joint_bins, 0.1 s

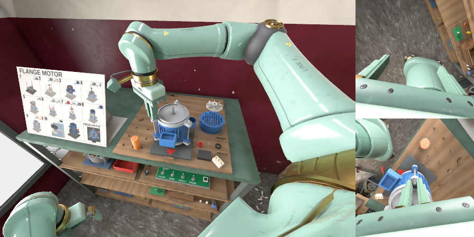R joints 119 37 -100 104 -109 108 113, 482 -162 1037, 0 -1 -100, 99 13 0, 12. L joints 14 -2 -8 112 69 -159 78, 402 191 749, 0 0 -100, 0 -100 0, 110. Torso joints 283. Base. Head -34 43. Camera 158 -46 1324, 61 -41 -68, -56 -83 0

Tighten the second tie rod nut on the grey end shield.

130 127 126 127 131 127 93 20 128 128 128 128 128 128 128 255 128 128 128 128 128 128
